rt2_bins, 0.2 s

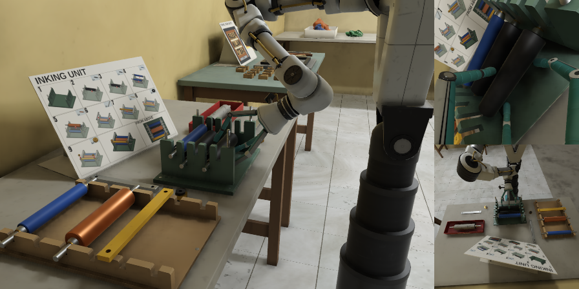R 417 -108 63, 79 -7 -61, -61 3 -79, 91, tips 0 -29 200, 54 31 200, -55 32 199. Camera 179 836 457, 24 -90 -37, -97 -26 0

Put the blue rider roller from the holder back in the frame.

0 119 129 135 128 134 128 123 128 128 128 128 128 128 128 128 128
